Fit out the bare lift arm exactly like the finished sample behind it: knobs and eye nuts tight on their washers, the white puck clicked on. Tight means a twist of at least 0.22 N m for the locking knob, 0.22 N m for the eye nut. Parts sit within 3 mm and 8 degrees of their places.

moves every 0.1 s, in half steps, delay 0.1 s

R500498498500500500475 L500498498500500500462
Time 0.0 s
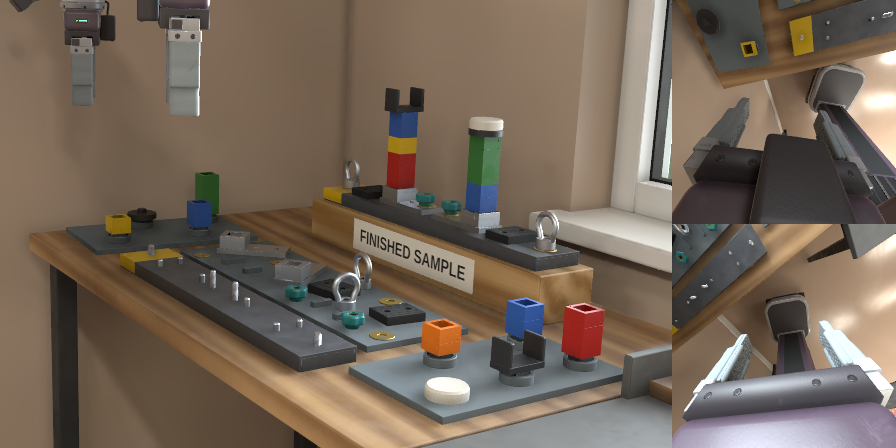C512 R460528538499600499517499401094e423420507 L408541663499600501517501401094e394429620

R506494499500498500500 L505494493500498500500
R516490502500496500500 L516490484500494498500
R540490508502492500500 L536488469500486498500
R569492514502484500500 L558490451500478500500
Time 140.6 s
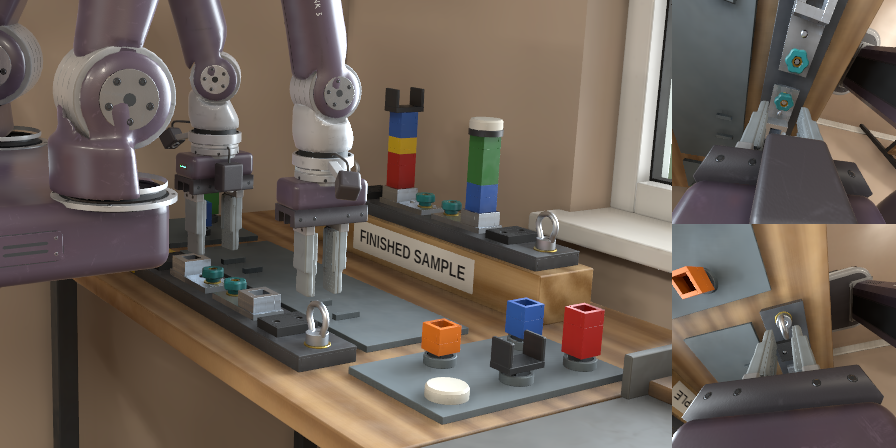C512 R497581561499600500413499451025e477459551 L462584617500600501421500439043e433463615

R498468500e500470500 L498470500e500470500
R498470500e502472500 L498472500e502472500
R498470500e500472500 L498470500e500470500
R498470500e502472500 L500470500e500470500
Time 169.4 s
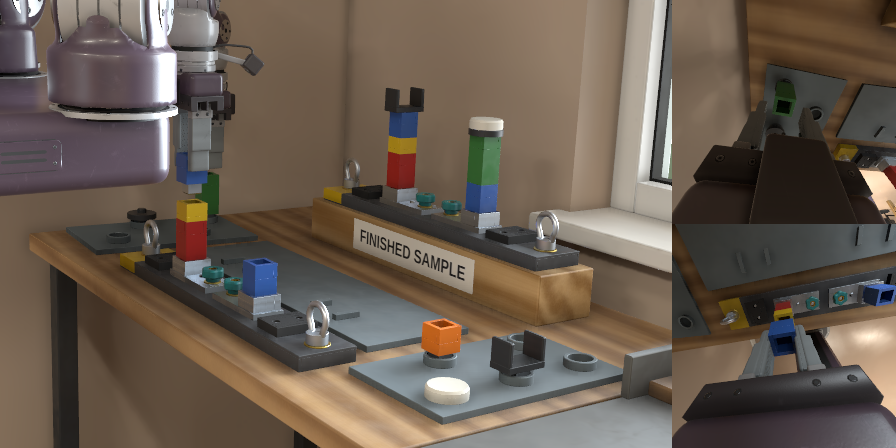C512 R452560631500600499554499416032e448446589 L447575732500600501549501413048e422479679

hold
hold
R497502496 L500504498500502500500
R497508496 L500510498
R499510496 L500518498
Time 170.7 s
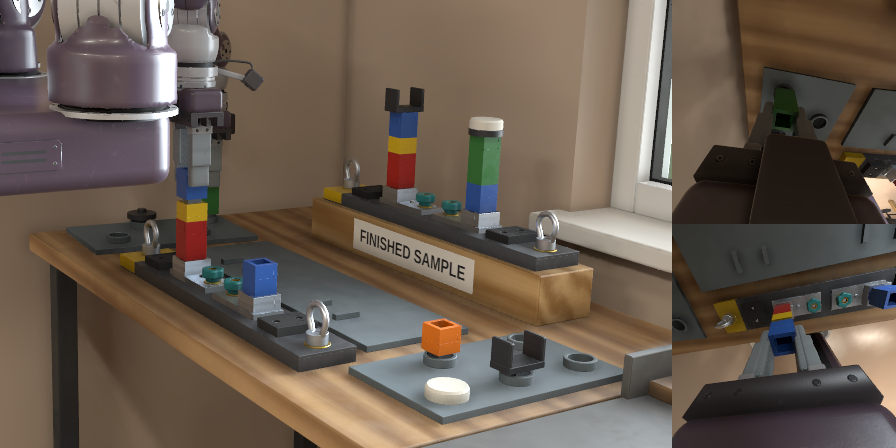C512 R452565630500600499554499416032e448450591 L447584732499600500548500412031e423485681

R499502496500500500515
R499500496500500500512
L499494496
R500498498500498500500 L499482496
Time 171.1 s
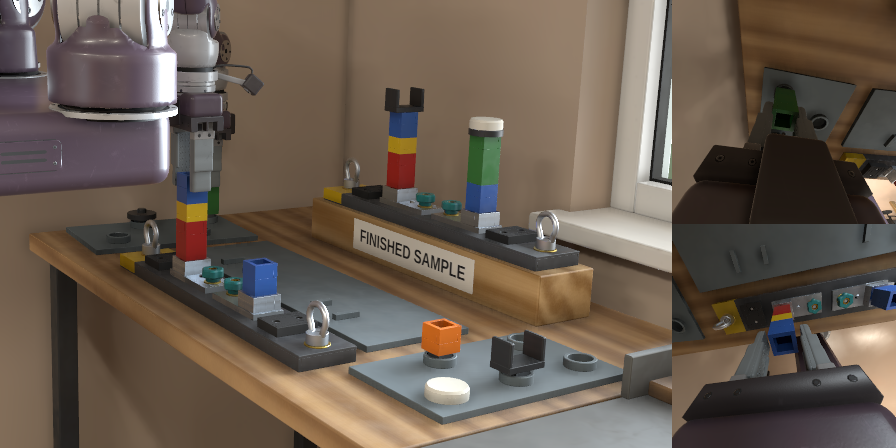C512 R452566630500600499554499416044e448451592 L447584732499600501548501412032e423485681

L500466498
L500452498
L499450496
L500466498
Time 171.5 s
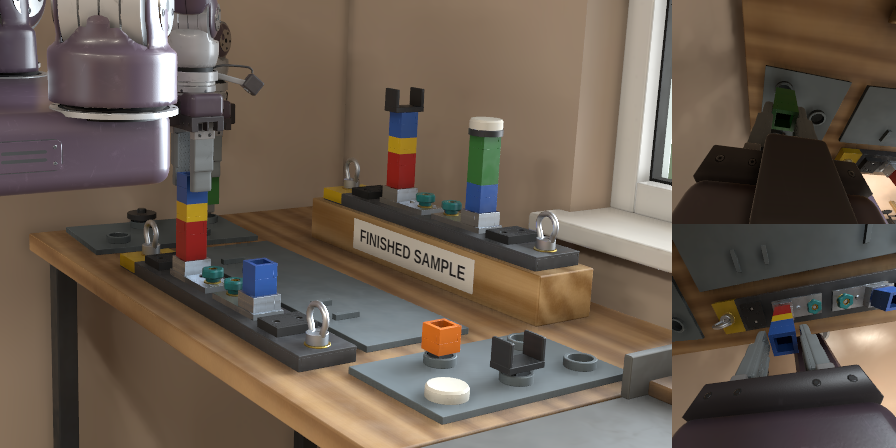C512 R452566630500600499555499417044e448451592 L447578732500600501548501412032e422480680

L500486498
hold
hold
R499484496 L499482496500500500500
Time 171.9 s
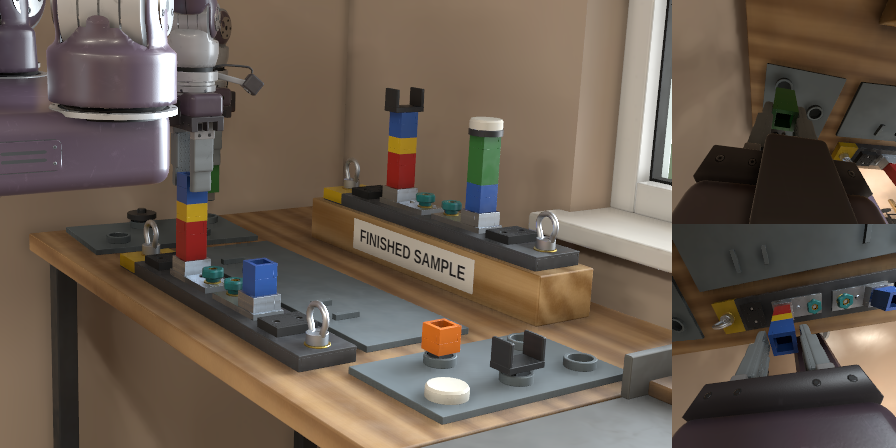C512 R452566630500600499555499417044e448451592 L447574732499600501548501412032e422478679

R501468494 L501464490
R512456484 L506444469
R528452472500500500504 L512434444
R554460452 L518444417
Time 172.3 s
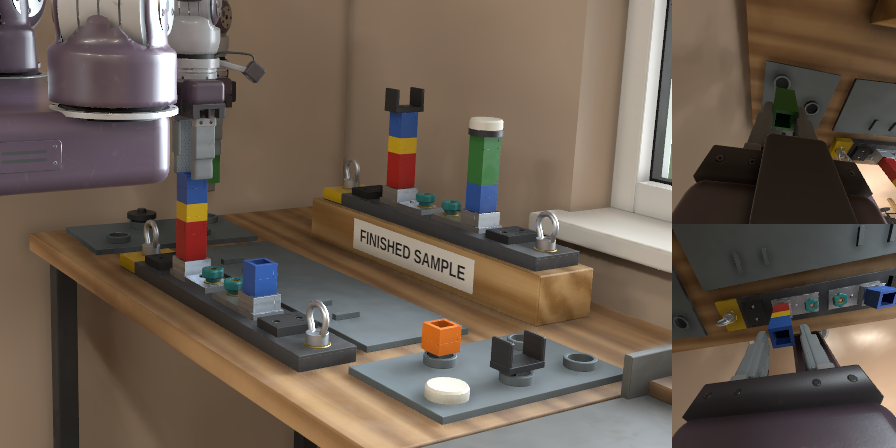C512 R453561629500600499555499417044e449446588 L447568730500600501548501412032e422471676

R575474435 L523464394498498500500
R586486425 L526482385
R588494423 L526492383498498500500
R586498423 L526496383498498500500
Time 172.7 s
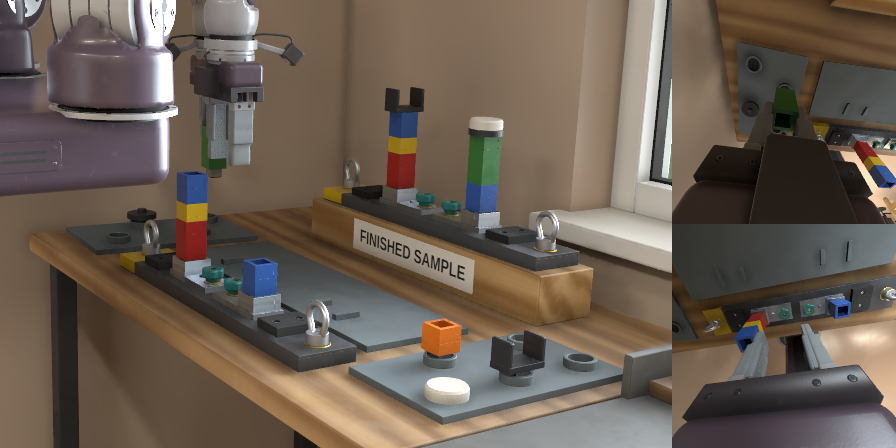C512 R468554616499600500555500417048e457440578 L452560709500600502549502413032e424457664

R586500423 L524498383
R588500421 L523498381498498500500
R588500421 L525498381
R588500423 L526498383498498500500
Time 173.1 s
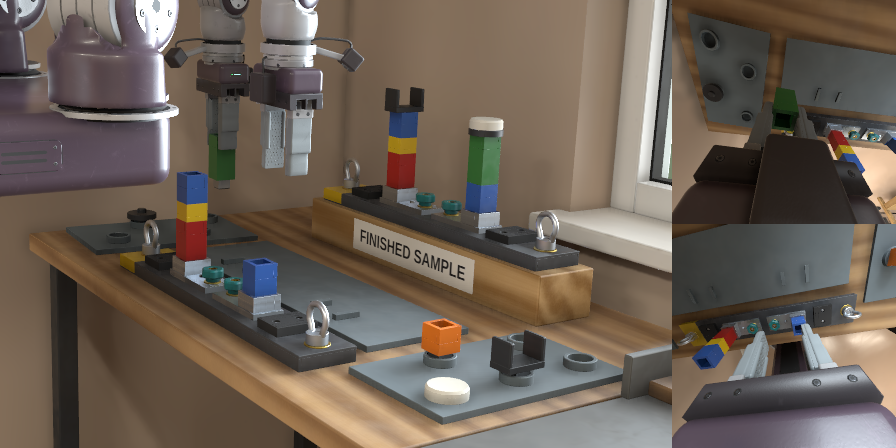C512 R487554600499600500555500417048e467437569 L458560684500600502550502414032e427449650

R588500423 L526498383
R588498423 L524498383
R588498423 L524496383498498500500
R588500423 L524498383
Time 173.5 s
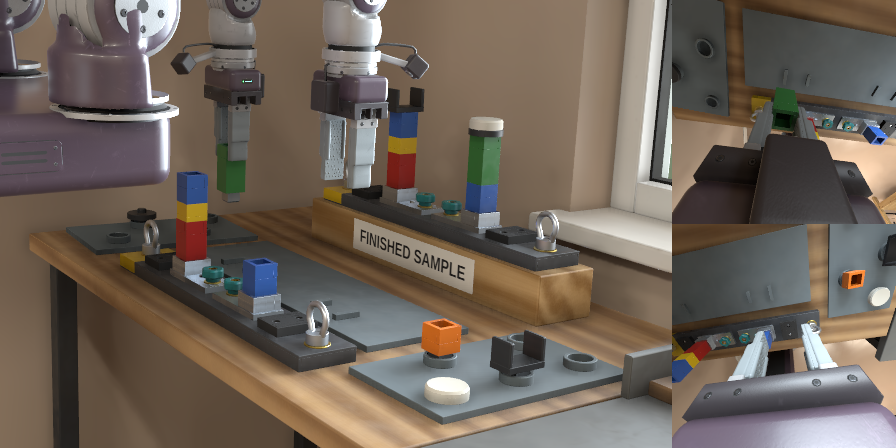C512 R506554583498600500555501417048e477438560 L464560658500600502551502414032e430445636

R588500423 L524498383
R588500423 L526498383496498499500
R588500423 L524498385
R588504425 L524498385498498500500
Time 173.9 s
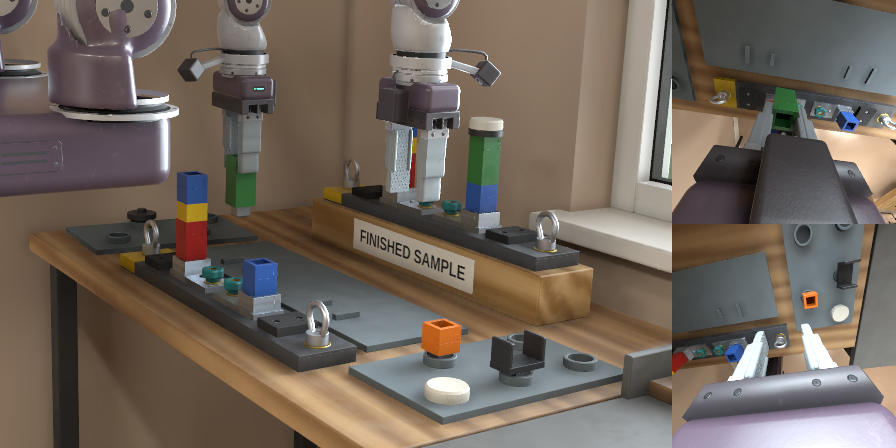C512 R526554567498600500555501417048e488441551 L470560633500600502552501415032e433443623

R584512425 L524498385498498500500
R577534432 L522500388
R568558440 L521500394
R552580456 L519500408
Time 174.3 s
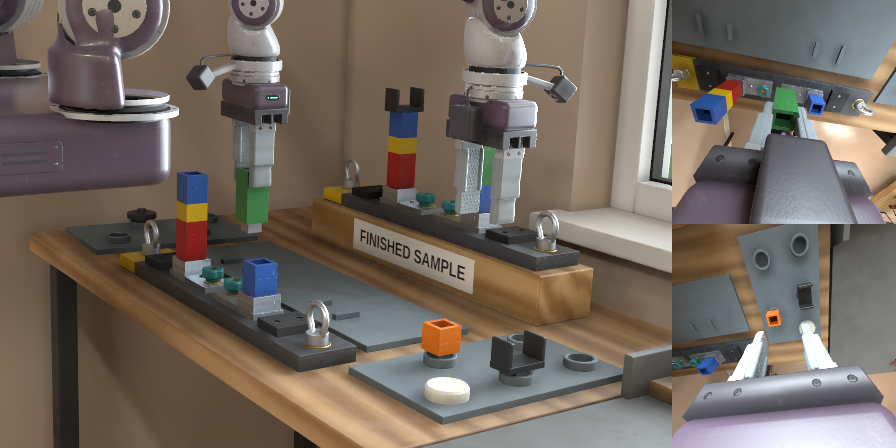C512 R544558551498600500555501417048e499448543 L475560608500600502553501416032e436444609

R532590471 L514502427498498500500
R516584486 L509504450
R505570493 L504504471
R500550498 L500502488
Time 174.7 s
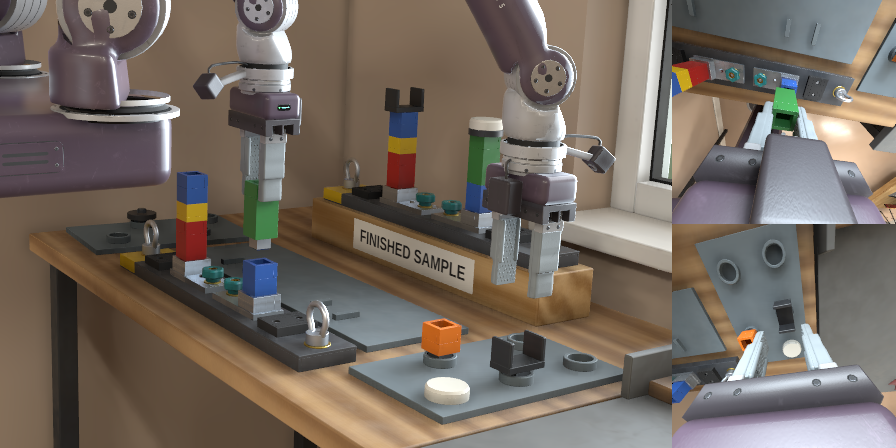C512 R552577544498600500555501417048e511463540 L479561591500600501554501416032e439447601

R498530500 L497500496
R498514502 L498498498
hold
hold
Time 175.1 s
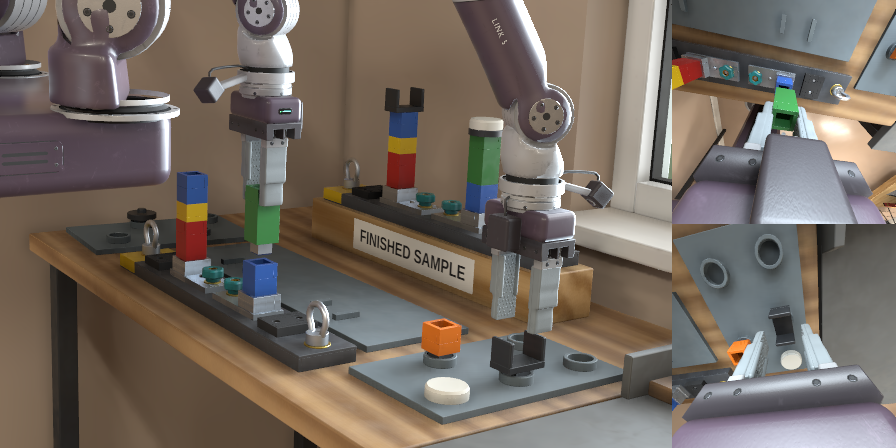C512 R553585543499600500555500417048e513469540 L479561589500600501554501416032e439448600

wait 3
R496498503 L496498503
L495498505
R496496503
hold
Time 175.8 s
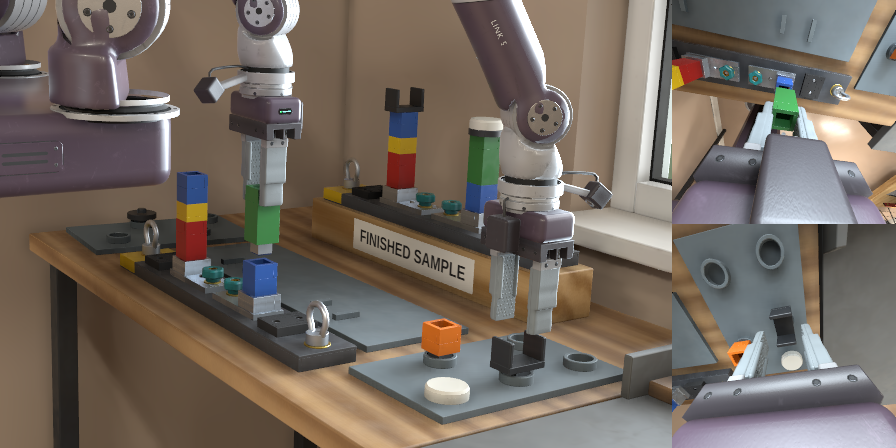C512 R553585544499600500555500417048e513469540 L479561590500600501554501416032e439448600

hold
R498504500 L498502498
R498512500 L498508498500498498500
R498520500 L496510501
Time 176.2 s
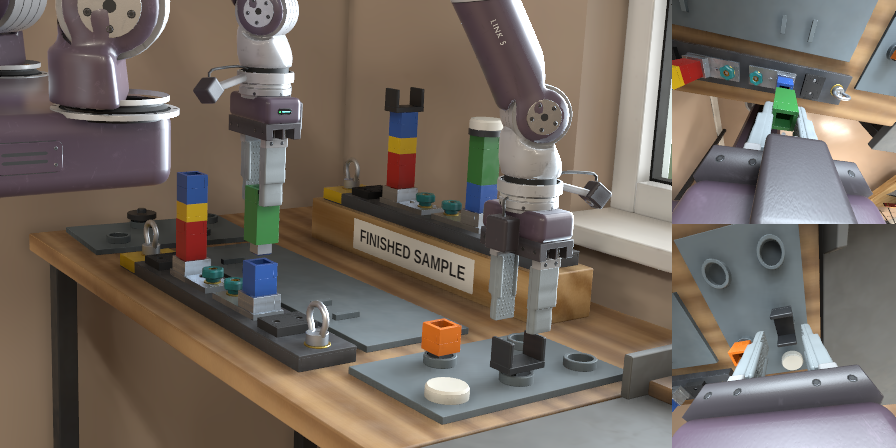C512 R552585544499600500555500417048e513470541 L479562590500600501554501416032e440448600

R498526500 L496508501
R498526500500500500500 L498508500
R496528501 L498508500
R498528500 L496508501
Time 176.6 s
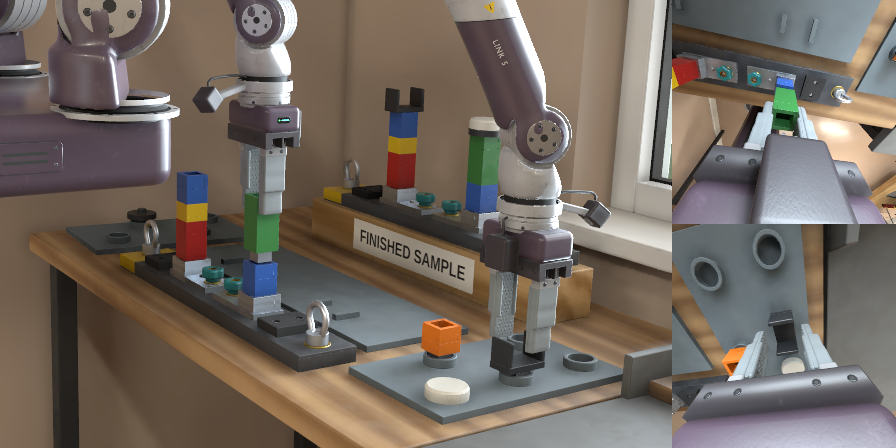C512 R552591544499600500555500417048e515474541 L479564590501600500555500416032e441449599

R498526500 L496508501
R498516500 L496510501
R498504500500500500460 L498510500
R496500501500500500460 L498506500
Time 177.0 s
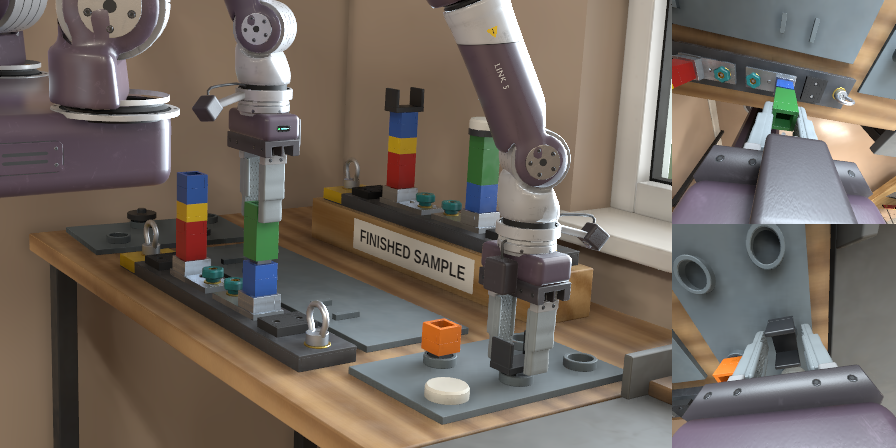C512 R553597544499600500555500417048e517479541 L479567590501600500555500416032e442451599

R496498501500500498463 L496502501500500500515
L496500501500500500512
hold
hold
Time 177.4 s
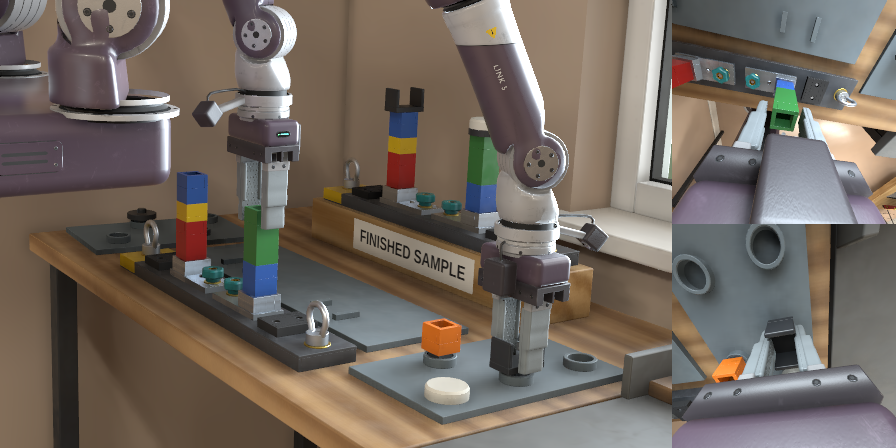C512 R552597544499600500555500417032e517479541 L479568590500600500555500416046e443452599

R498496500
R498484500
R498466500
R498452500
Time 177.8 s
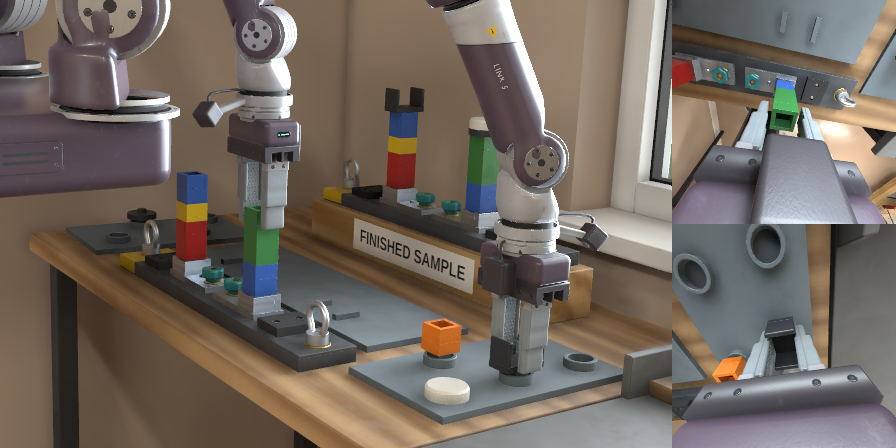C512 R552596544499600500555500417032e516478541 L479568590500600500555500416044e443452599

R496450501
R498468500
R498488500
R500496500
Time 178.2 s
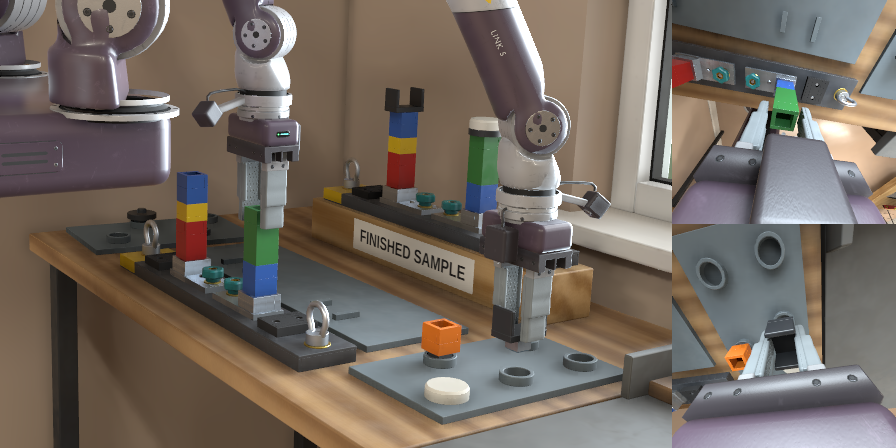C512 R552588544499600500555500417032e514471541 L479568590500600500555500416044e443452599

hold
R498494500 L498496500
R496480501 L496484501
R496460503 L496468503
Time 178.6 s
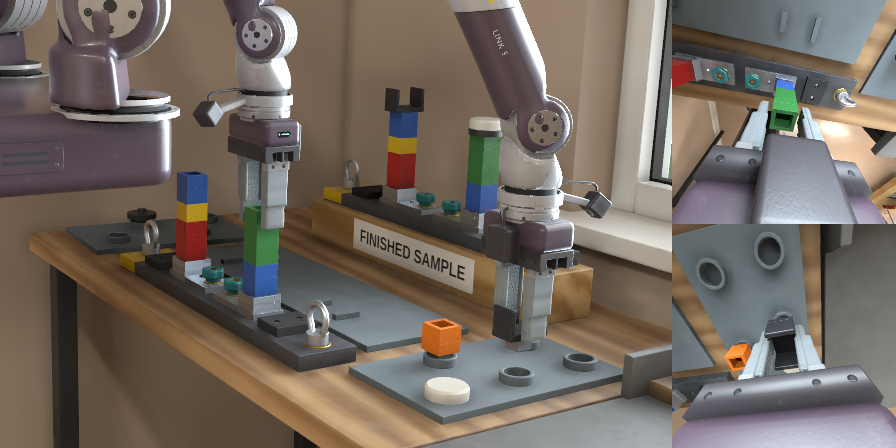C512 R553587544499600500555500417032e514471541 L479568590500600500555500416044e442452599

R495432505 L492452511
R489408508 L484442527500500500522
R476394518 L470450559
R464392529 L458462587
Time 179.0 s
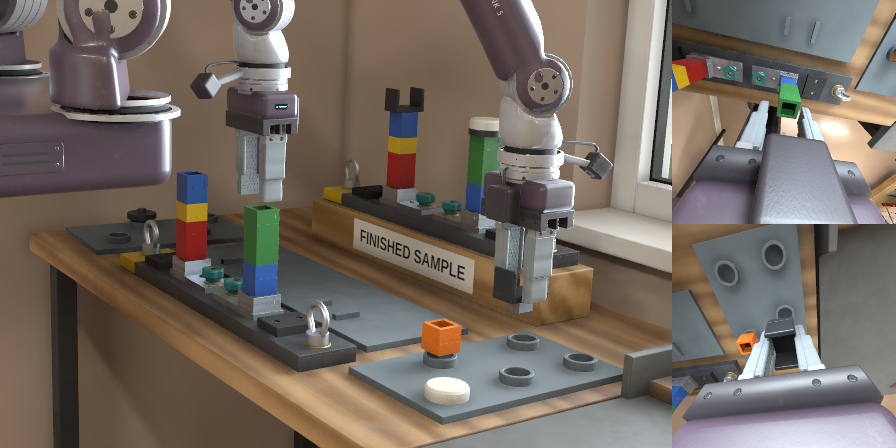C512 R552574545500600500555500417032e509461541 L478559592501600500555500416044e437445602

R444408546 L452478602500502500500
R428430561 L451490606
R417460571 L449498606502502502500
R410482576 L449500606
